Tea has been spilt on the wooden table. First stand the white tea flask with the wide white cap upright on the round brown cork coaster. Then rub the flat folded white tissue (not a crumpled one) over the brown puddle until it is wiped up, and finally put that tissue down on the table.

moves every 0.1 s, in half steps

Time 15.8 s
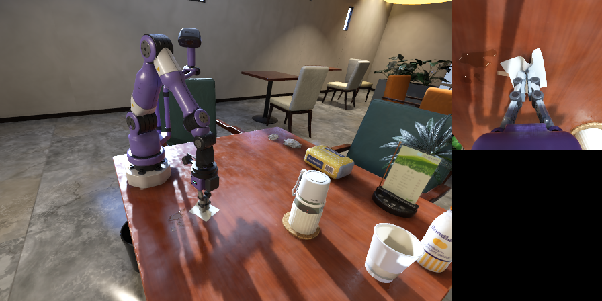C527 R490606370500600499573500569001

R452504520
R447504496
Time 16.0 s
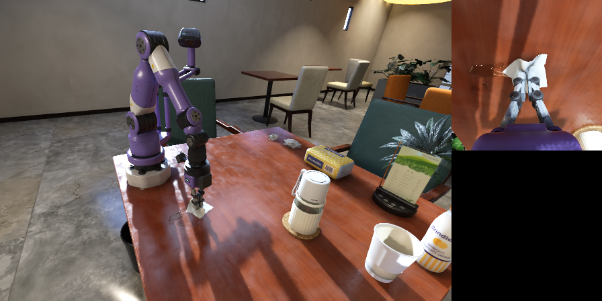C527 R484606371501600500572499569001

R449504480
R450504468
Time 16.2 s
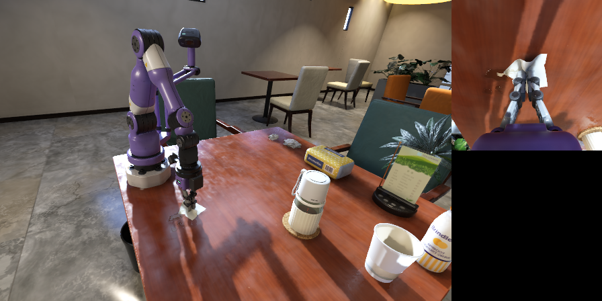C527 R479606368501600500572499569001

R453504459
R456504455
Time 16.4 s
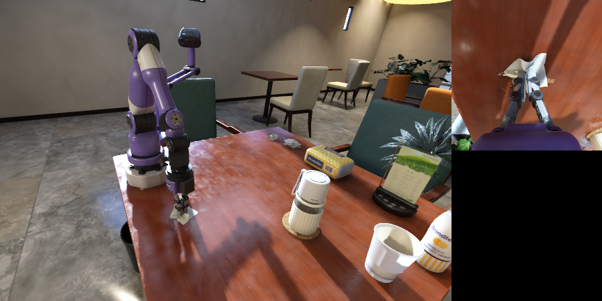C527 R474606363501600501573499569001

R464504454
R478504454
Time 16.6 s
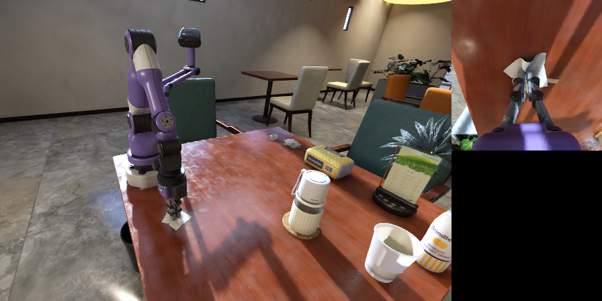C527 R471606358501600501573499569001

R495504456
R517504472
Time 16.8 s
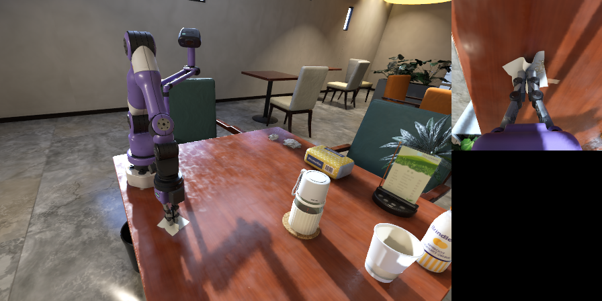C527 R471606354500600501573499569001

R537504489
R548504510
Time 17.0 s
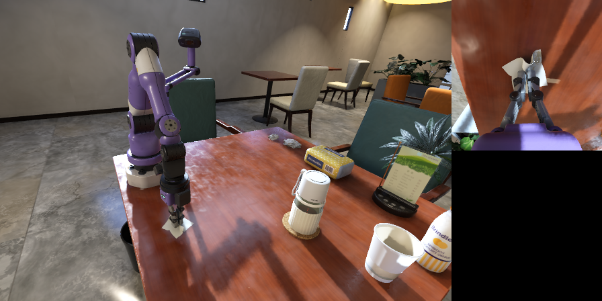C527 R476606354499600500573500569001

R550504526
R549504536
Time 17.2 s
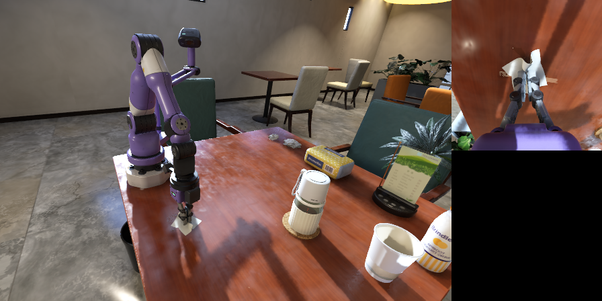C527 R481606357499600499573501569001

R548504542
R544504547
